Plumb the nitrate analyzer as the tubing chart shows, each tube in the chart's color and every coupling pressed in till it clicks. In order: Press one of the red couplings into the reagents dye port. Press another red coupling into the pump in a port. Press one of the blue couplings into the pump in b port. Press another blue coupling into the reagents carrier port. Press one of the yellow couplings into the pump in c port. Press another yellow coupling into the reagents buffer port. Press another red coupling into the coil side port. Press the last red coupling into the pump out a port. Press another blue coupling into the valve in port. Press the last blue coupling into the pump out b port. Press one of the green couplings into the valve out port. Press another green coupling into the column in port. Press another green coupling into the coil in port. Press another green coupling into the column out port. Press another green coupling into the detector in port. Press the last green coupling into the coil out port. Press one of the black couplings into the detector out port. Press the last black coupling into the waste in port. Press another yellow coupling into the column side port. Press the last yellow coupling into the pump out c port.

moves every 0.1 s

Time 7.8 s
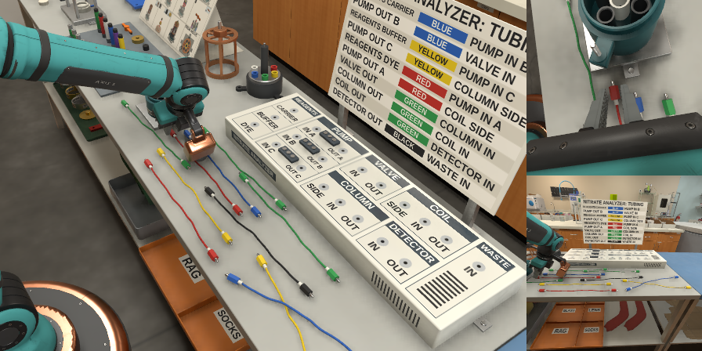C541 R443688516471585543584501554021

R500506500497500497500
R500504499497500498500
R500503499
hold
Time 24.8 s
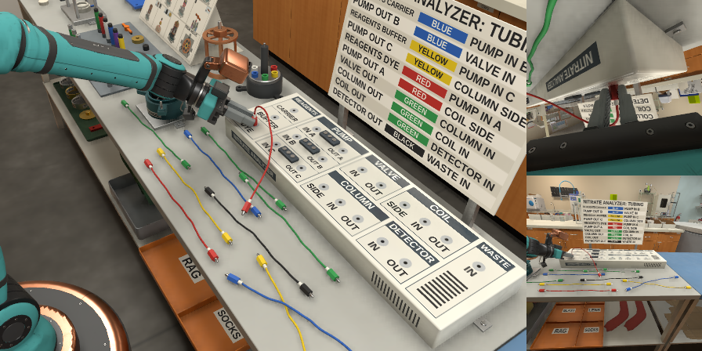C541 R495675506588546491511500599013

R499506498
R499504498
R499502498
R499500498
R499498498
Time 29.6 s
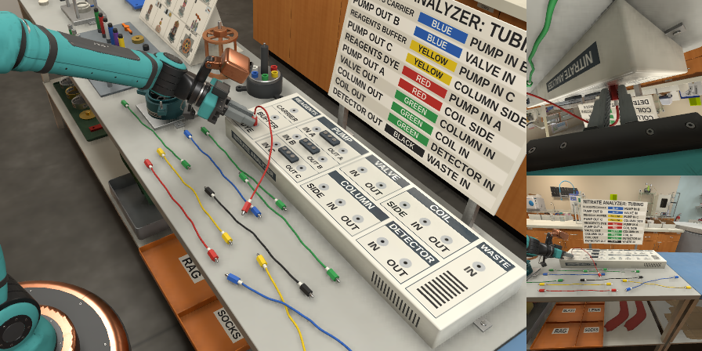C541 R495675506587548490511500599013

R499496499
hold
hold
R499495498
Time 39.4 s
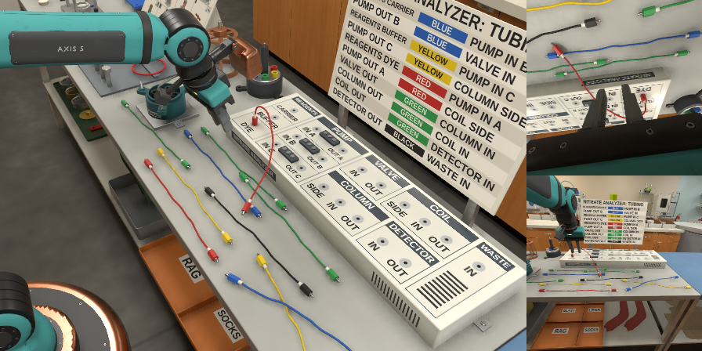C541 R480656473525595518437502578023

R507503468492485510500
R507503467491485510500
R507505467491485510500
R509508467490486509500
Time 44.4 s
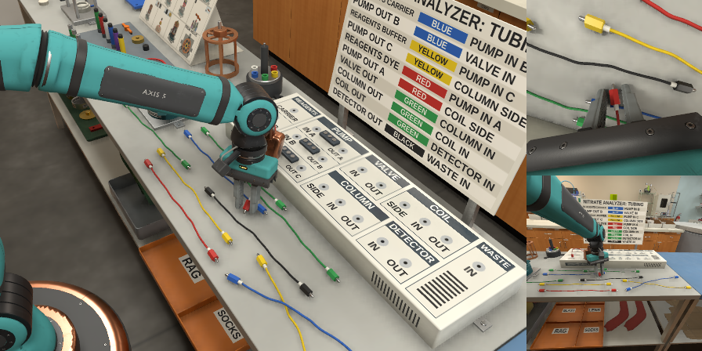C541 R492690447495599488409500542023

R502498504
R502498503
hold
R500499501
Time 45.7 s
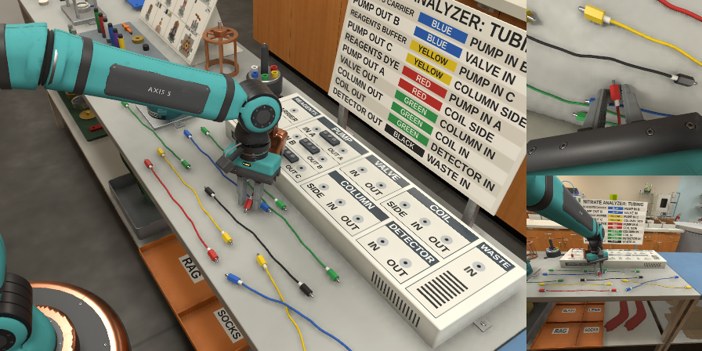C541 R493689448495599488409500542023

hold
hold
hold
R500499502499500500476
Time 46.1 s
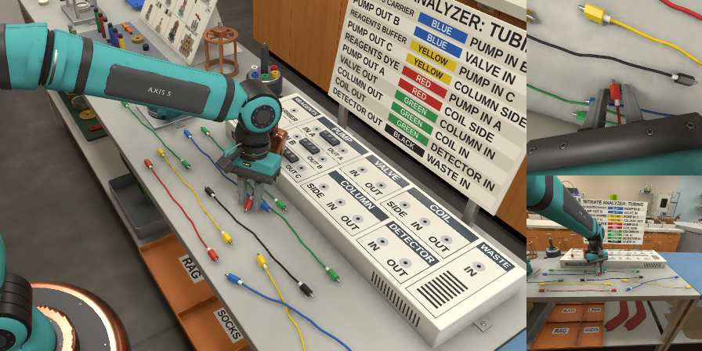C541 R493689449495599488409501542023

hold
hold
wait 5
R499495501
R498490500
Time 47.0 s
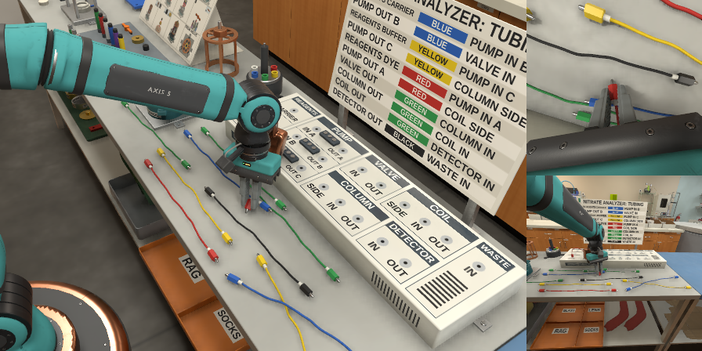C541 R493689449495599488409501542012

R498481498
R497473496
R499465498503501499500
R503462503506503497500
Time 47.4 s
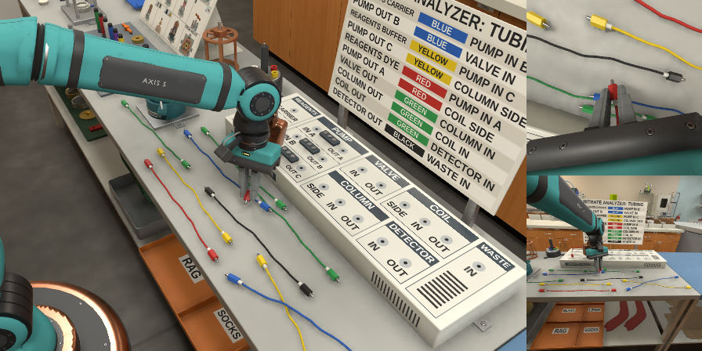C541 R493681448495599488409501542012

R506464510510505495500
R508469514513507493500
R510475517516508492500
R512479518516508491500
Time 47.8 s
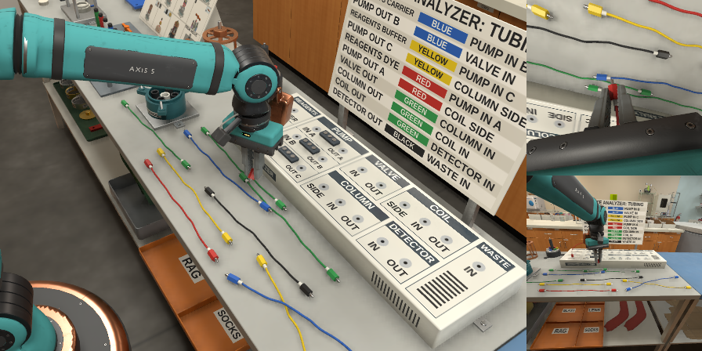C541 R496669452502600503413500550012

R513482520516509490500
R513483521515510489500
R514485521515510489500
R516486521513511489500
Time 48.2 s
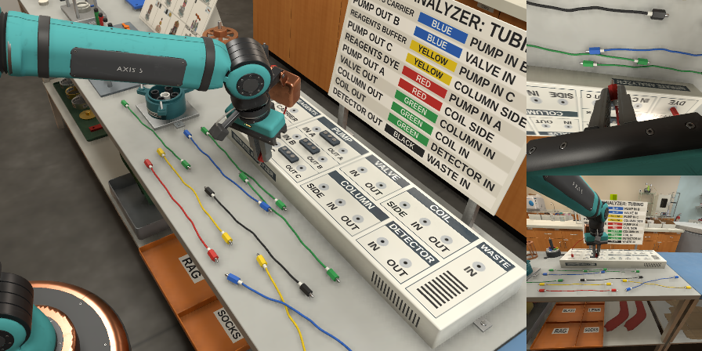C541 R501664460516597521420501560012

R518487522512512489500
R518488524512513488500
R518489526511514488500
R517489526510514488500
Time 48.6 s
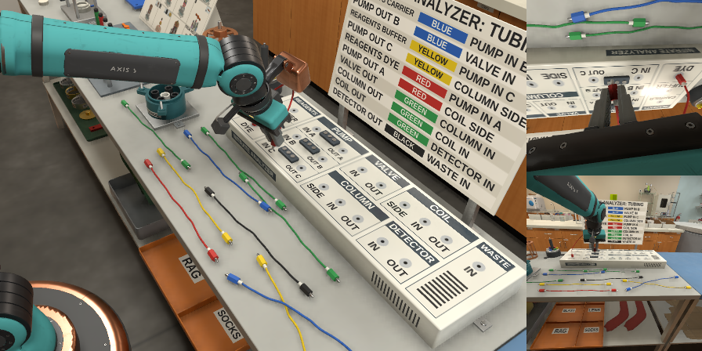C541 R508660468533589530431501572012

R517490527510514488500
R518491527510515488500
R519493528509515488500
R520494529508515488500
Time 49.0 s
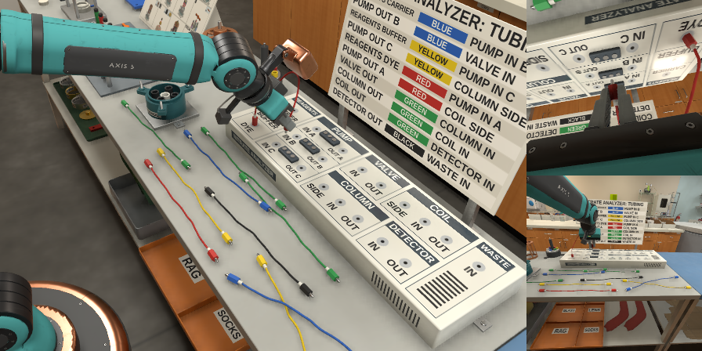C541 R515657478551580532445501584012

R521497531508514487500
R522500532507514487500
R520503531506513487500
R517504530504512488500
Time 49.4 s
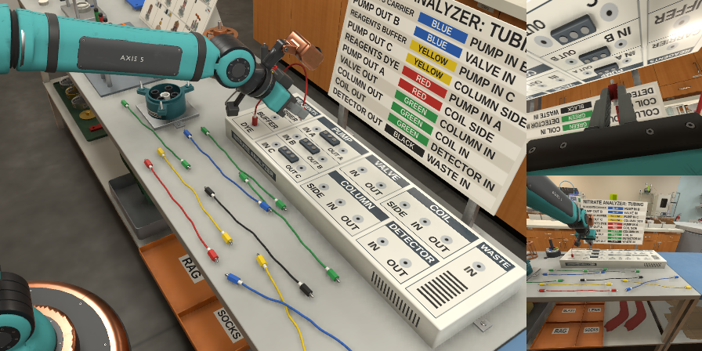C541 R523657489568568528462500592012

R514505528504511489500
R515508526503509490500
R517512524503508491500
R515516518503506492500
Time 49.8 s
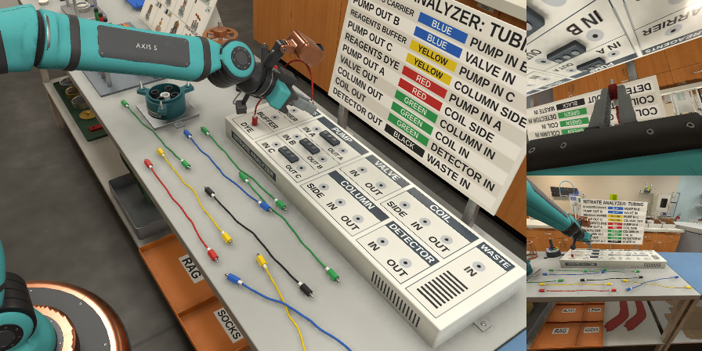C541 R529660499579558521473501596012

R511520512
R506519505501501497500
R503516501
R500510499500500499500
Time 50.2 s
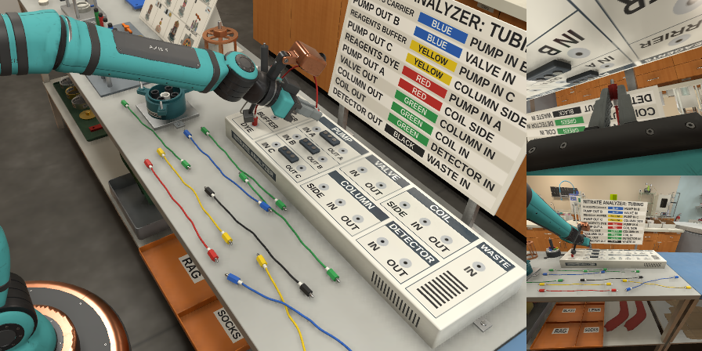C541 R532668502582553520476500597012

hold
hold
hold
R500498499500501500500
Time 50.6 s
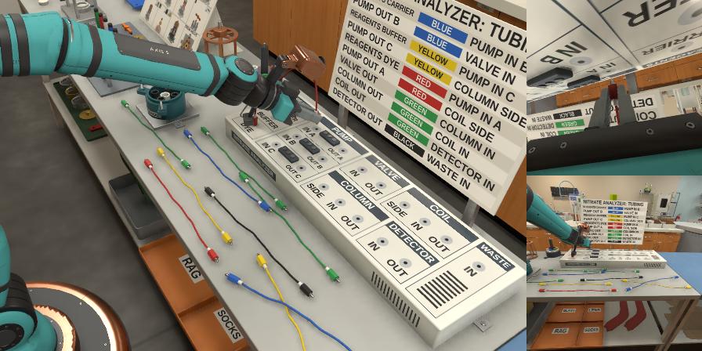C541 R532669502582553520476500597012

R500498499500503501500
R500498499500506502500
R500499499500508503500
R500499499499510504500
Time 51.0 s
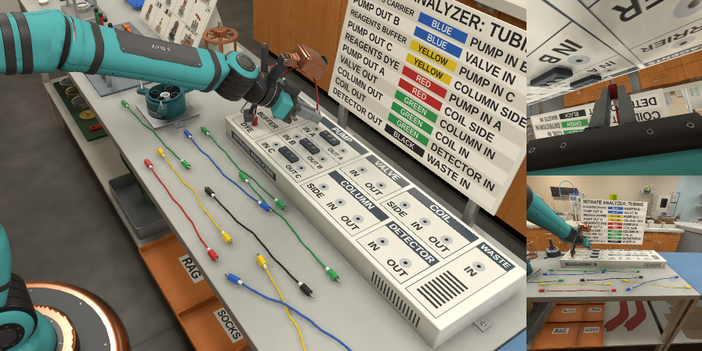C541 R533669502582555514483500599012

R500499498499511505500
R500498499499511504500
R501497498499510504500
R500497498499508503500
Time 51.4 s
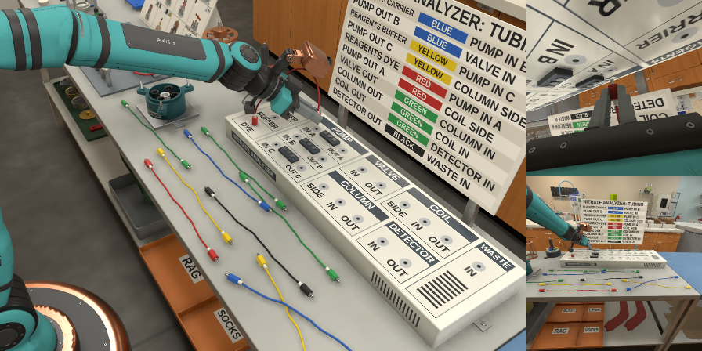C541 R533669501580560503497500600012

R499498499500506502500
hold
hold
hold
R500499500500499500500
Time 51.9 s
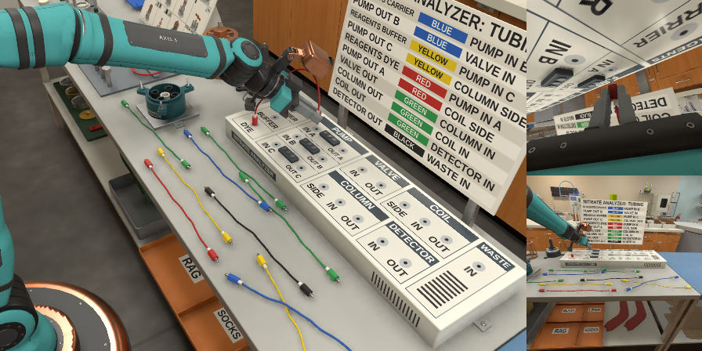C541 R533669501579561499500500600012

R500499500500497500500
R499499500500495500500
R499498499500493499500
R499498500500490499500
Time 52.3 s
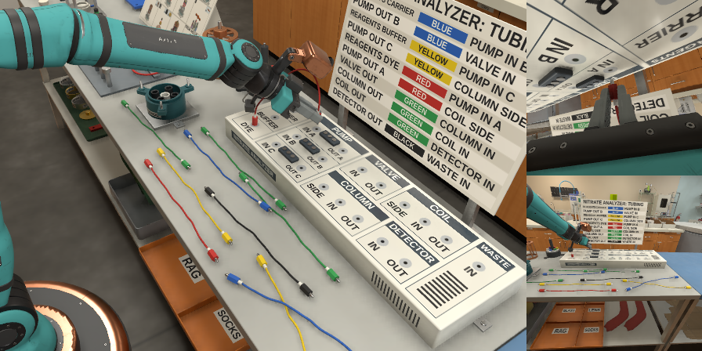C541 R533669501579561504495500600012

R499499500500488500500
R499500500500488500500
R499500500501489500500
R499501501501493500500
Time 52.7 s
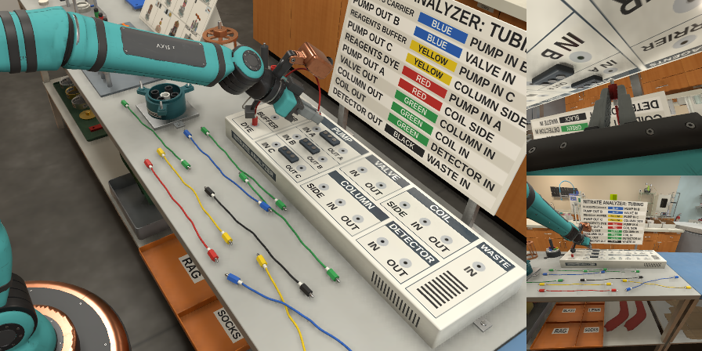C541 R533669502578561515481501598012

R500503500
R499504500
hold
hold
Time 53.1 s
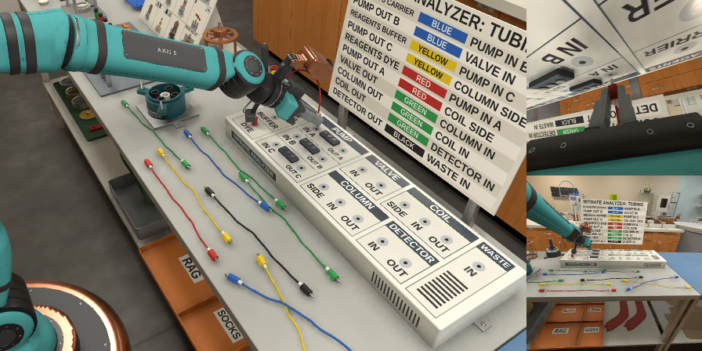C541 R533671502577561517478500598012

R499499499
hold
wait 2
R499499500
R498500501
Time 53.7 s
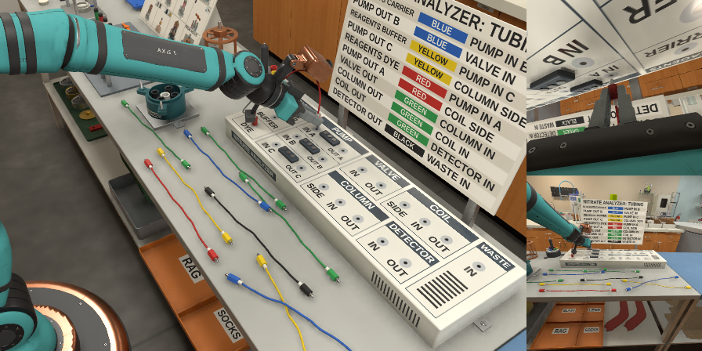C541 R533671502577561517478500598012

R498501501
R498502500
R499502499
R499502499
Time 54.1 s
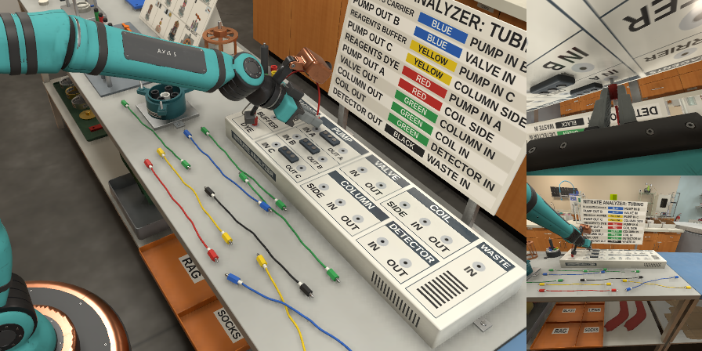C541 R533672502577561517478500598012

R499503500
R498504500
R499505501
R498505500
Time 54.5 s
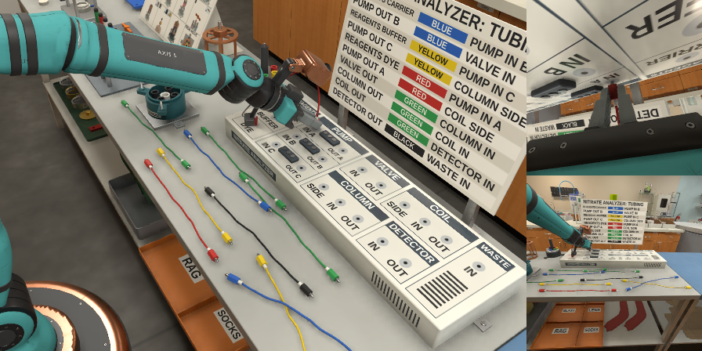C541 R533673502578561517478500598012

R499506500
R499507500
R499507500
R499508500
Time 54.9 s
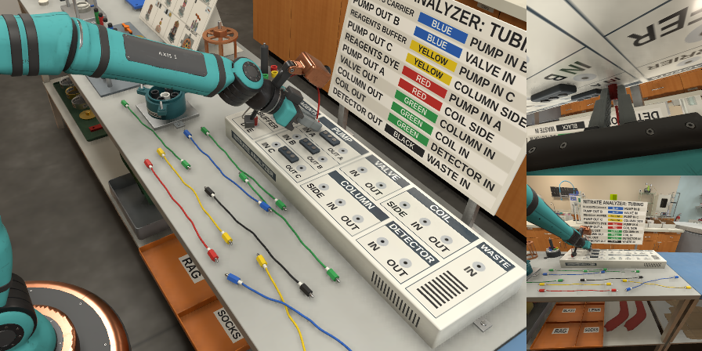C541 R533675502578560517478500598012

hold
hold
hold
R499503500
R499501500
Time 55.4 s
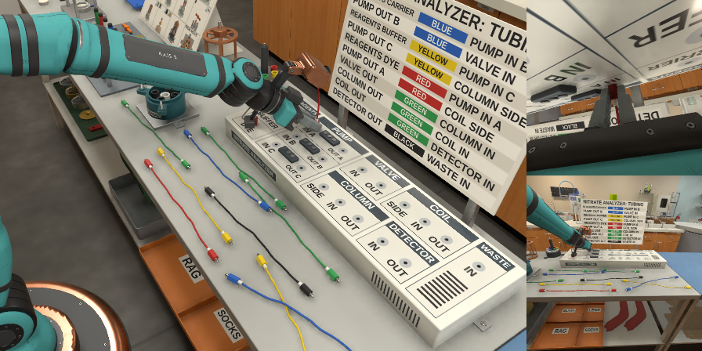C541 R533675502578560517478500598012

R499500500
R498498500
R498497500
hold
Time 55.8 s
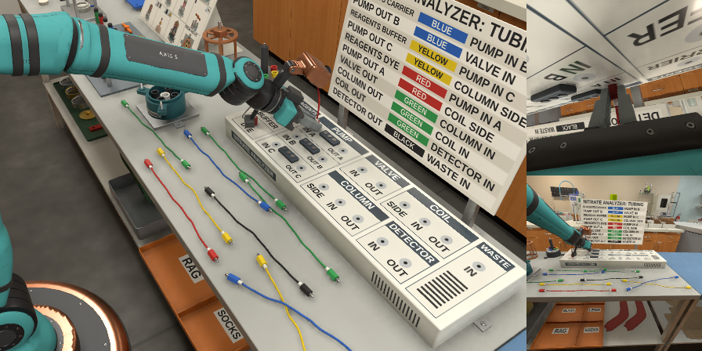C541 R533675502577561517478500598012

hold
R498497500500500500514
R498497500500500500506
R498498500
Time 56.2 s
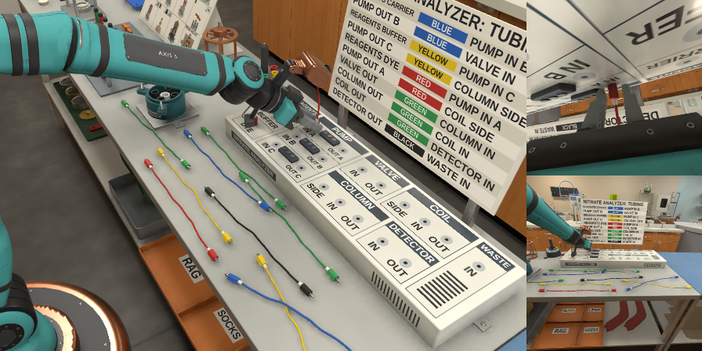C541 R533674502577561517478500598018

hold
hold
hold
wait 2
R495496499
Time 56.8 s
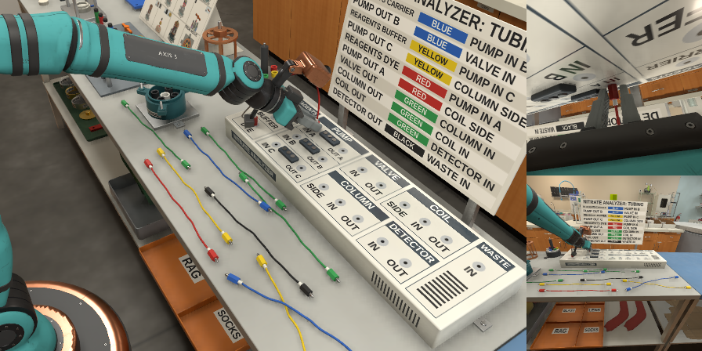C541 R532674502577561517478500598018

R489492498500500500504
R482485494
R477480489500499500500
R473475481500497501500
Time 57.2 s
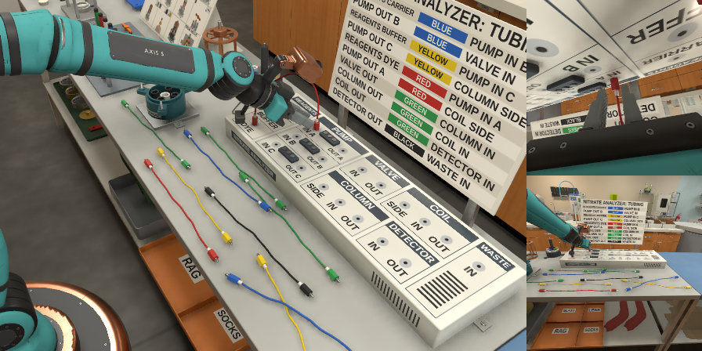C541 R526669499577561518477500597022

R470471473499495503500
R468471467498493506500
R465474466498492508500
R460482467497496511500
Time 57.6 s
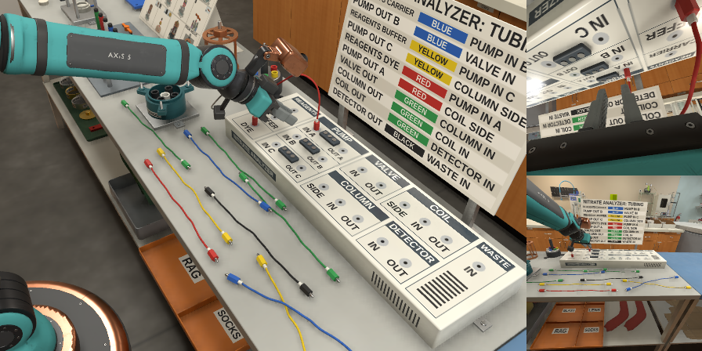C541 R514660487571567523470500595022

R454488470496501513500
R451494476496506515500
R450496483496510516500
R453498491496512517500
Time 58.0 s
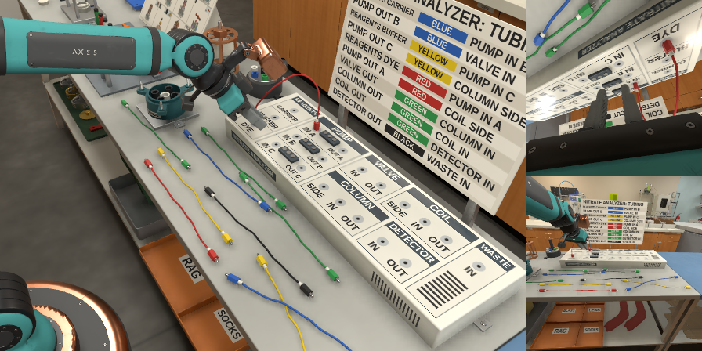C541 R497657479559580515477499597022

R457498497496513517500
R463499503496513516500
R467499508496513516500
R472499512497514516500
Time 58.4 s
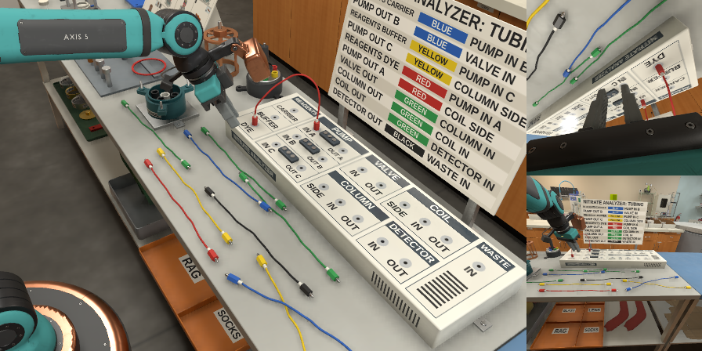C541 R484657481543590503493500600022

R475500515499514516500
R477501517500515515500
R477502517501515514500
R478503517501516514500
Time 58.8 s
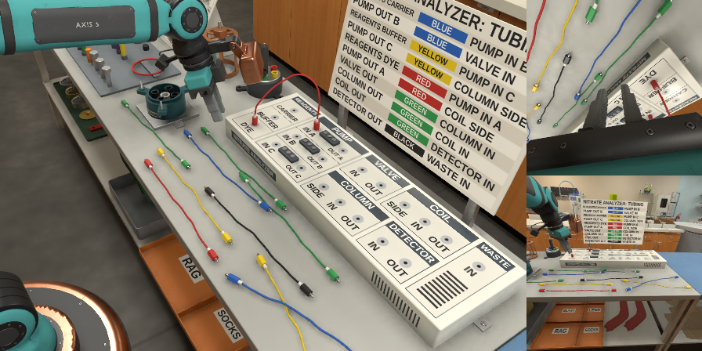C541 R475658487525597497511500599022

R479504517502516514500
R481505518503516513500
R481506518504516513500
R481507518504516513500
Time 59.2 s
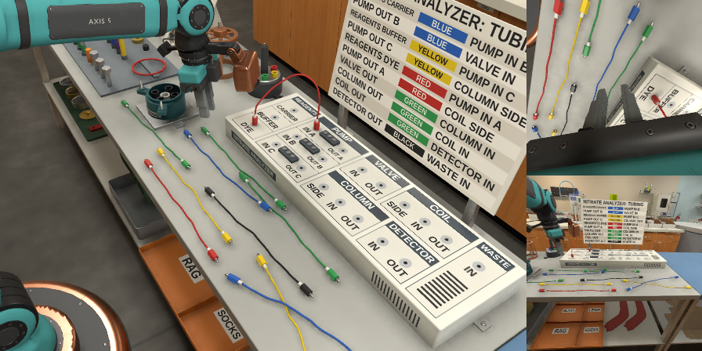C541 R468660494508600498531499595022

R481507518504516513500
R482508517505516512500
R483510516506516512500
R483510515506516511500
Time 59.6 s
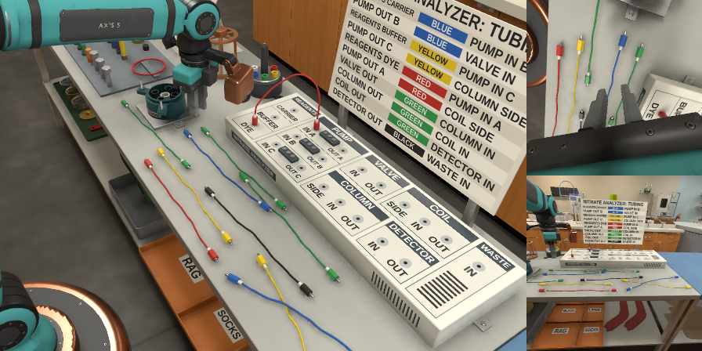C541 R462663500493600504550500587022

R484510516506515511500
R485511517507515511500
R486513517508515511500
R487518516508516511500
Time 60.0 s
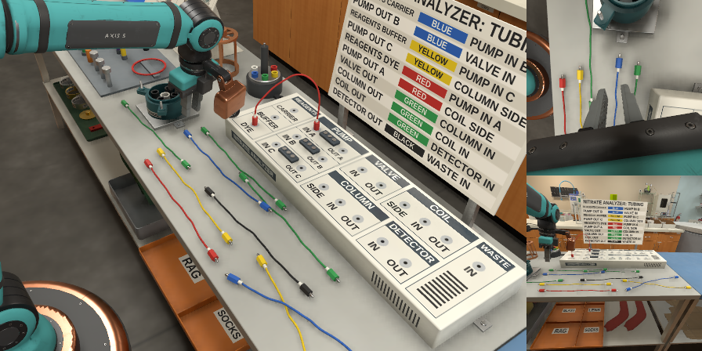C541 R457668507482597515566500575022

R488521516509516510500
R491525515509515509500
R492526514510514508500
R494524511509513506500
